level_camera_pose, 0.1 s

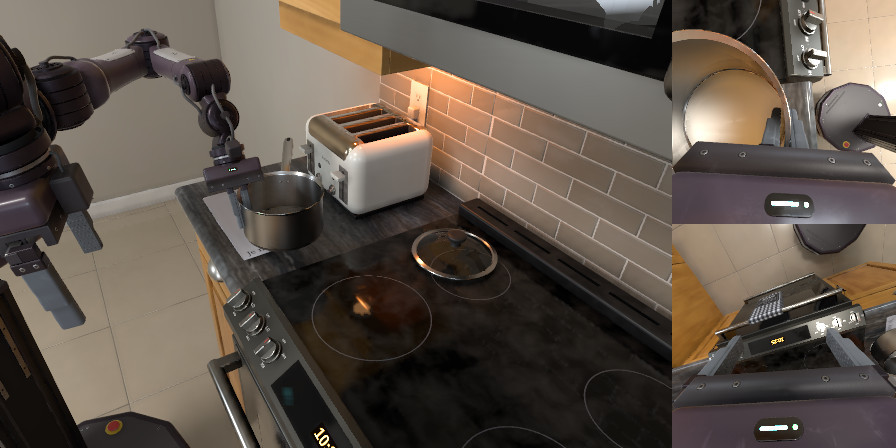R -263 321 387, 14 99 4, -25 0 97, 110. L -186 547 827, 22 89 -39, -94 8 -33, 8. Camera 646, 0 56 83, 100 0 0
R434580347514599504475500597110 L454637457522589461406508467008

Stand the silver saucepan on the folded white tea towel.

L447638468522590462406509467000
